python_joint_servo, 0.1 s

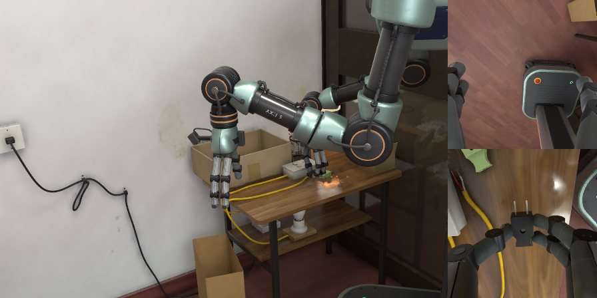R joints -12 18 85 19 -72 -136, 327 -357 63, 0 0 -100, -70 72 0, 19, tips 0 -18 145, 12 19 146, -12 18 146. L joints 6 0 109 0 -115 90, 433 238 281, 0 0 -100, 0 -100 0, 126, tips 0 75 145, 12 -74 147, -12 -74 147. Torso joints 674. Camera 101 1259 781, 29 -89 -36, -96 -28 -8
right.servo_j([-0.216, 0.319, 1.478, 0.327, -1.264, -2.374])
right.gripper.move(0.019)
right.move_thumb(0.000, -0.018, 0.145)
right.move_index(0.012, 0.019, 0.146)
right.move_middle(-0.012, 0.018, 0.146)
left.servo_j([0.104, 0.000, 1.909, -0.001, -2.011, 1.571])
left.gripper.move(0.126)
left.move_thumb(0.000, 0.075, 0.145)
left.move_index(0.012, -0.074, 0.147)
left.move_middle(-0.012, -0.074, 0.147)
torso.move(0.674)

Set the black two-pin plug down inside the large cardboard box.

right.servo_j([-0.190, 0.345, 1.485, 0.352, -1.299, -2.331])
right.gripper.move(0.005)
right.move_thumb(0.000, -0.007, 0.141)
right.move_index(0.012, 0.010, 0.144)
right.move_middle(-0.012, 0.009, 0.143)
